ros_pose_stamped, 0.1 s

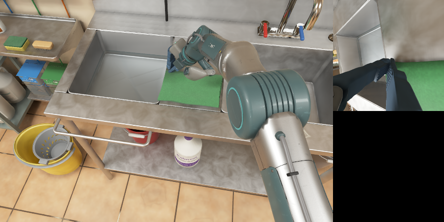R 798 360 901, 27 49 -83, -42 -72 -56, 0. Camera 162 234 1623, 52 13 -85, 17 -98 -4
pose: {position: {x: 0.7981, y: 0.3598, z: 0.9014}, orientation: {x: -0.924, y: 0.247, z: -0.072, w: 0.284}}
gripper: {position: 0.0000}

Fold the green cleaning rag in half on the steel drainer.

pose: {position: {x: 0.7962, y: 0.3574, z: 0.9271}, orientation: {x: -0.925, y: 0.243, z: -0.070, w: 0.284}}
gripper: {position: 0.0150}
